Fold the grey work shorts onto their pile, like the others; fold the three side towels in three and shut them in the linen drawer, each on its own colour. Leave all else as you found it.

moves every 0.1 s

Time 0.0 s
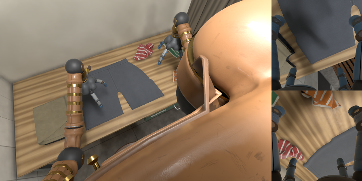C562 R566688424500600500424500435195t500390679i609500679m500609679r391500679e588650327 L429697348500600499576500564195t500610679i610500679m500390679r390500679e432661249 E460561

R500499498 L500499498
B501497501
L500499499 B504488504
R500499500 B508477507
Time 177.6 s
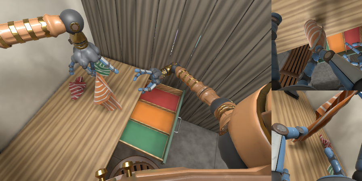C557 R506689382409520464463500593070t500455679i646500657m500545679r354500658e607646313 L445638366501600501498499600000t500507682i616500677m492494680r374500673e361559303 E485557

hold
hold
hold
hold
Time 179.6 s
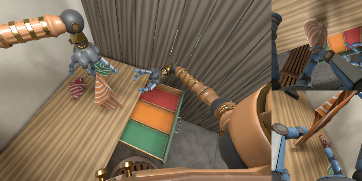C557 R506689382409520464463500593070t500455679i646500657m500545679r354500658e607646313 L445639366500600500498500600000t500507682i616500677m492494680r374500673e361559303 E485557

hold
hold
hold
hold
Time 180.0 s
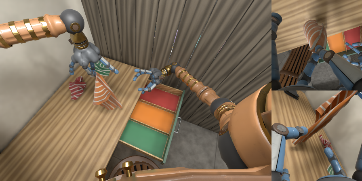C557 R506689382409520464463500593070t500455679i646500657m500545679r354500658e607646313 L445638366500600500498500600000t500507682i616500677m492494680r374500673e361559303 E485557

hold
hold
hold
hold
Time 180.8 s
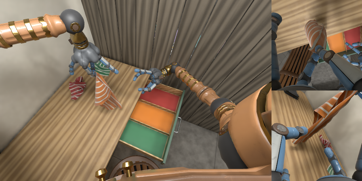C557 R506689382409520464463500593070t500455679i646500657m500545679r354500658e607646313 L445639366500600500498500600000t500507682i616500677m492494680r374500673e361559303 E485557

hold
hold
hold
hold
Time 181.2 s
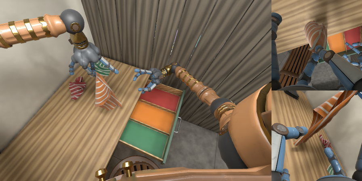C557 R506689382409520464463500593070t500455679i646500657m500545679r354500658e607646313 L445638366500600500498500600000t500507682i616500677m492494680r374500673e361559303 E485557

hold
hold
hold
hold
Lt500477486m508527482
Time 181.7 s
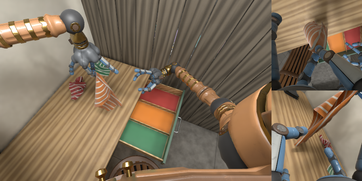C557 R506689382409520464463500593070t500455679i646500657m500545679r354500658e607646313 L445639366500600500498500600000t500507682i616500677m492494680r374500673e361559303 E485557

Lt500479488m508523485
Lt500481489m508521487
Lt500482491m508519489
Lt500483491m508518490
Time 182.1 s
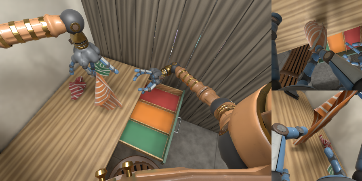C557 R506689382409520464463500593070t500455679i646500657m500545679r354500658e607646313 L445638366500600500498500600000t500507682i616500677m492494680r374500673e361559303 E485557

Lt500484491m508517490
Lt500484492m508517491
hold
Lt500484492m508516492
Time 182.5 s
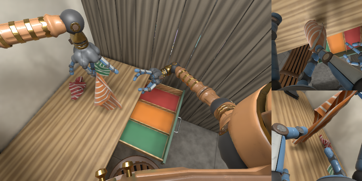C557 R506689382409520464463500593070t500455679i646500657m500545679r354500658e607646313 L445638366500600500498500600000t500508683i616500677m492494681r374500673e361559303 E485557

hold
hold
hold
Lt500484492
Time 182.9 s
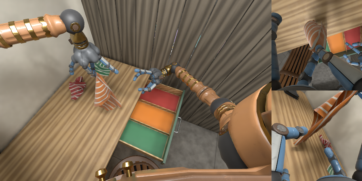C557 R506689382409520464463500593070t500455679i646500657m500545679r354500658e607646313 L445638366500600500498500600000t500508683i616500677m492494681r374500673e361559303 E485557

hold
hold
hold
hold
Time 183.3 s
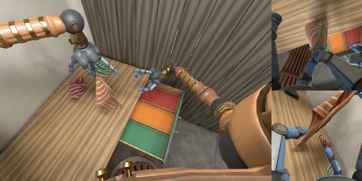C557 R506689382409520464463500593070t500455679i646500657m500545679r354500658e607646313 L445638366500600500498500600000t500508683i616500677m492494681r374500673e361559303 E485557

hold
hold
hold
hold
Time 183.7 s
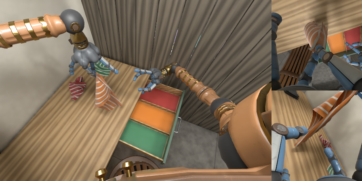C557 R506689382409520464463500593070t500455679i646500657m500545679r354500658e607646313 L445638366500600500498500600000t500508683i616500677m492494681r374500673e361559303 E485557

hold
hold
hold
hold
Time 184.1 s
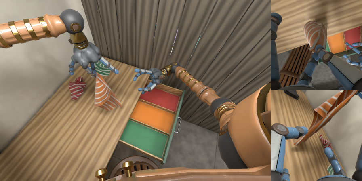C557 R506689382409520464463500593070t500455679i646500657m500545679r354500658e607646313 L445638366500600500498500600000t500508683i616500677m492494681r374500673e361559303 E485557

hold
Lm508515492
hold
hold
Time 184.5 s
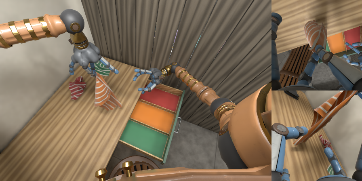C557 R506689382409520464463500593070t500455679i646500657m500545679r354500658e607646313 L445638366500600500498500600000t500508683i616500677m492494681r374500673e361559303 E485557

hold
hold
hold
hold
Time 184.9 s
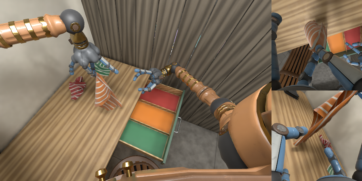C557 R506689382409520464463500593070t500455679i646500657m500545679r354500658e607646313 L445638366500600500498500600000t500508683i616500677m492494681r374500673e361559303 E485557

hold
hold
hold
hold
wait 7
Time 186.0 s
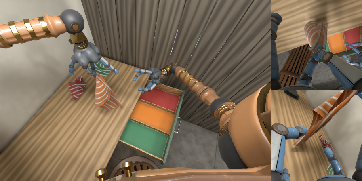C557 R506689382409520464463500593070t500455679i646500657m500545679r354500658e607646313 L445638366500600500498500600000t500508683i616500677m492494681r374500673e361559303 E485557

hold
hold
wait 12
R499499497501500498500 L498499498500497500500
R499498495501500497500 L496500497500494500500
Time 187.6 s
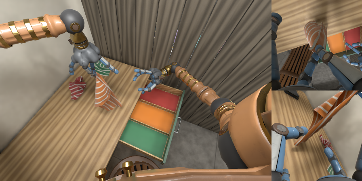C558 R506689382409521464463500593070t500455679i646500657m500545679r354500658e607646313 L444638366500600500496500600000t500508683i616500677m492494681r374500673e361559303 E485557

R499498494501501496500 L495500495500491500500
R498498493502501495500 L494500495500488500500
R498497493502501494500 L493499495500487500500
R499498493502501494500 L493500495500488500500
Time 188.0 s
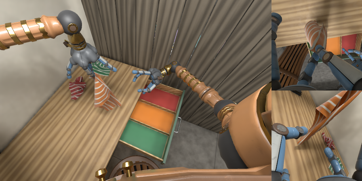C557 R505688380410529466465501594070t500455679i646500657m500545679r354500658e611645310 L442639364500600500479500598000t500508683i616500677m492494681r374500673e359559301 E485557

R499499492502500494500 L493500494500488500500e496499496
R499498493502500494500e508494501 L493499494500487500500e496498496
R498498492502501494500e509497501 L494499494500487500500e497499496
R497499492502501495500 L495500494500488500500
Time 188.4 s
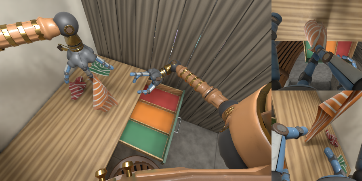C557 R505689377413538468466501594070t500455679i646500657m500545679r354500658e615643308 L439639362500600500461500592000t500508683i616500677m491494681r374500673e357559298 E485557

R499497493503501495500 L494498495500488500500
R499499492503500494500 L493499495500488500500
R499499492502500494500 L492499495500488500500
R498499492502501494500 L492500494500487500500
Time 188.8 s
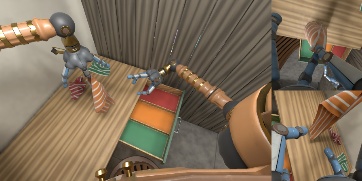C557 R505689374417547470466500594070t500455679i646500657m500545679r354500658e619642307 L436639361500600501444500583000t500508683i616500677m491494681r374500673e354559296 E485557

R498498492502501494500 L492500494500487500500e496500495
R498498492502501495500 L493500495500488500500e497497496
R499498492502500495500e505491504 L494499495500488500500
R500498493502500494500 L494499495500487500500
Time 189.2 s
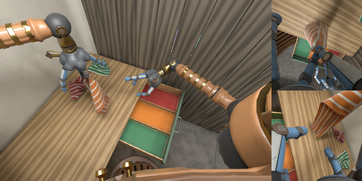C557 R504688371421554473468500595070t500455679i646500657m500545679r354500658e622639307 L433639359500600501428499570000t500508683i616500677m491495681r374500673e353557293 E485557

R499499493502501494500 L494500495500487499500
R499499492502501494500 L493500495500488499500
R499498492502500494500 L493499495500488500500
R499498492502500495500 L494500494499487500500
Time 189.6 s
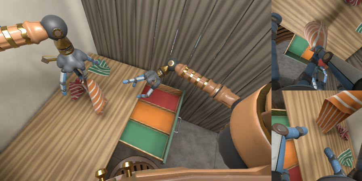C557 R504689369426563475469500595070t500455679i646500657m500545679r354500658e625636308 L430639358500600501416500554000t500507683i616500677m490495681r374500673e350558291 E485557

R498498492502501495500 L494500495500487500500
R499499493502501494500 L494499495500488500500
R499498493502501494500 L493499495500488500500
R498498493502501494500 L493499495500487500500
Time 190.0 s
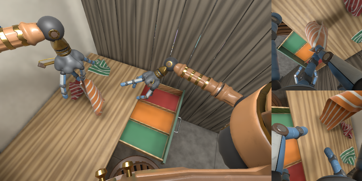C557 R504688366431569479470500595070t500455679i646500657m500545679r354500658e627633309 L427639356500600500407500536000t500507683i616500677m490495680r374500673e348559288 E485557

R498499492502500494500e503490510 L494499495500487500500e498498497
R499499492502500494500 L494499495500488500500
R499499492502501495500 L494499495500488500500
R499499493502501495500 L494499495500488500500
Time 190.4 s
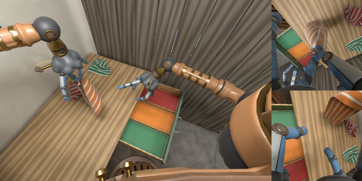C557 R503688363438576481471500596070t500455679i646500657m500545679r354500658e629629311 L425639354500600500401500517000t500507682i616500677m490495680r374500673e347558285 E485557

R498498493502500494500 L494500495500488500500
R498498493502500494500 L493500495500487500500
R498498493502501494500 L493500495500487500500e498498496
R499498493502501494500e499492510 L494500496500488500500
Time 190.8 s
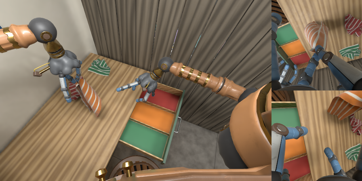C557 R503687361445582484472500596070t500455679i646500657m500545679r354500658e629625315 L422639353500600500400500497000t500507682i616500677m489495680r374500673e345557283 E485557

R500499494502500496500e498492508 L495499496500490500500
R500499495502500497500 L497499497500493500500
L499500497
hold
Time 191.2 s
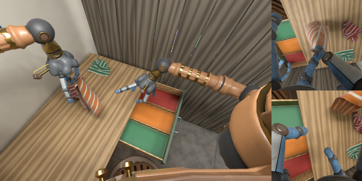C557 R503688360449585487473499596070t500455679i646500657m500545679r354500658e630623317 L420639352500600500401500486000t500507682i616500677m489495680r374500673e344557281 E485557

hold
hold
hold
R500500498
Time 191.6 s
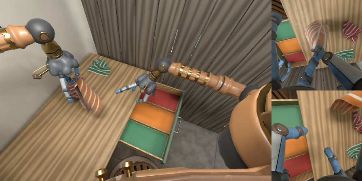C557 R503688359449585487473499596070t500455679i646500657m500545679r354500658e629623317 L420639352500600500401500487000t500507682i616500677m489495680r374500673e344557281 E485557

R501500498 L501500499
hold
hold
hold
